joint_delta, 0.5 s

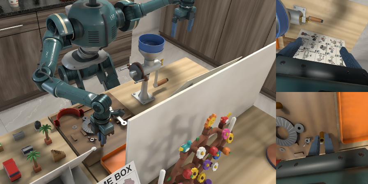R joints 71 39 -67 66 -108 94 -66, 574 -308 836, 0 -1 -100, 100 0 0, 14. L joints 128 47 -97 88 116 -111 44, 440 264 1150, 0 0 -100, 0 100 0, 110. Torso joints 330. Base. Camera 1192 -697 1682, -58 54 -62, 64 77 7

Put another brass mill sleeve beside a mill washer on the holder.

R486495496489498483497496 L499499500498500500499500 B500500500
